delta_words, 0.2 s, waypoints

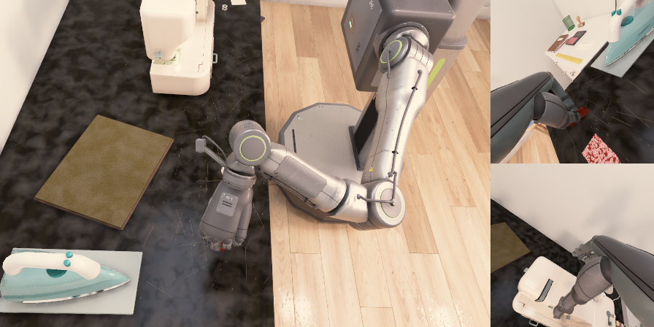R -124 436 934, 0 100 0, -100 0 0, 114, tips 18 -13 147, 25 124 148, 5 125 149, -15 125 145, -33 123 122. L 4 788 347, 0 100 -2, 34 2 94, 0, tips 18 -45 149, 21 -60 149, 8 -54 74, -12 -51 67, -26 -49 60. Camera 874, 7 82 57, 100 -9 0

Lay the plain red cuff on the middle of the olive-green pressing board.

R right 0 tipaway 0 L left 37 down 1 away 28 cw 7t501474490i503522490m500500500r500500500l500500500
